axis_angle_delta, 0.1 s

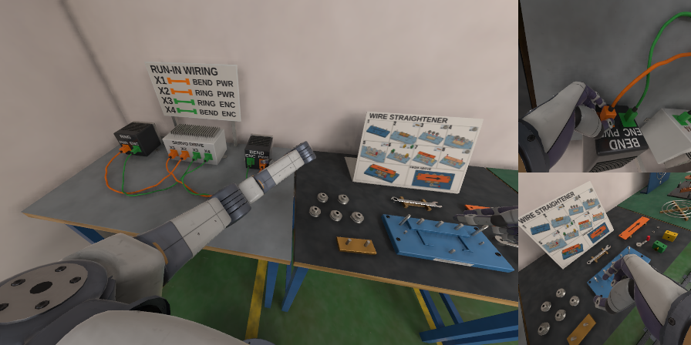R 512 -307 222, 37 60 -71, 70 -68 -21, 23, tips 15 20 124, 15 73 125, 6 43 74, -10 40 66, -22 39 60. L 701 252 51, 35 92 -18, 7 17 98, 8, tips 17 -30 123, 16 -62 125, 6 -45 63, -10 -43 56, -22 -42 51. Base. Head 23 41. Camera 124 32 546, 69 29 -66, 39 -92 0

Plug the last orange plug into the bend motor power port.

right position: 0.2 0.0 -0.1; rotation: -0.05 1.00 0.01 0.1; gripper: 2.3; thumb: 0.0 0.0 0.0; index: 0.0 0.0 0.0; middle: 0.0 0.0 0.0; ring: 0.0 0.0 0.0; little: 0.0 0.0 0.0
left position: 0.9 0.3 0.3; rotation: -0.05 -0.83 -0.56 0.6; gripper: 0.0; thumb: 0.3 -3.5 -1.6; index: 0.6 3.6 -1.9; ring: 0.0 0.0 0.0; little: 0.1 0.1 0.1
base: 0.0 0.0 0.0
head: 0.1 0.0
